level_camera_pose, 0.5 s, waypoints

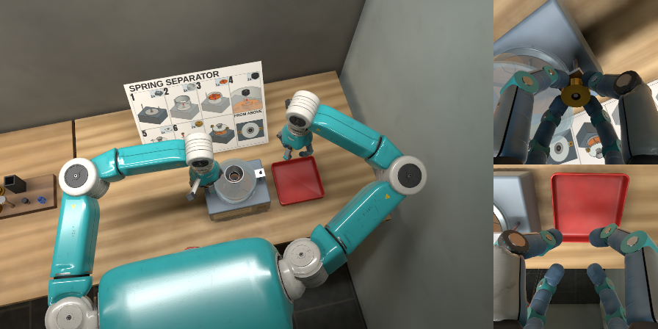R 128 1027 500, 0 100 0, 84 0 -54, 37, tips 0 -25 123, 25 0 123, 0 25 123, -25 0 123. L -123 1081 420, 0 100 0, -90 0 -43, 22, tips 0 17 123, 17 0 122, 0 -19 123, -19 0 123. Base. Camera 1246, -1 92 40, 100 1 0
R532757375500600500584500446037t500500500i500500500m500500500r500500500 L469770355500600500410500457022t500500500i500500500m500500500r500500500 B500500500

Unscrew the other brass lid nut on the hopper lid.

L469770355500600500421500439006t500488494i485500493m500518491r517500491
